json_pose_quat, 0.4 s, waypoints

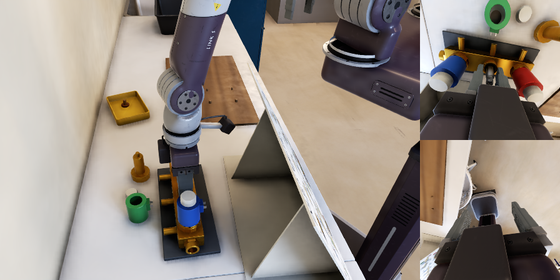R 453 -145 217, 0 0 -100, 0 -100 0, 94. L 157 560 73, 0 0 -100, 87 -50 0, 30. Base. Camera -235 828 571, 59 -51 -63, -64 -77 2
{"right": {"position": [0.453, -0.145, 0.217], "rotation": [0.001, 1.000, 0.000, -0.001], "gripper": 0.094}, "left": {"position": [0.157, 0.560, 0.073], "rotation": [0.001, 0.865, 0.502, 0.000], "gripper": 0.030}, "base": [0.000, 0.000, 0.000]}

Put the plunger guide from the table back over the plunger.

{"right": {"position": [0.453, -0.146, 0.217], "rotation": [0.000, 1.000, 0.000, -0.001]}, "left": {"position": [0.166, 0.561, 0.124]}}
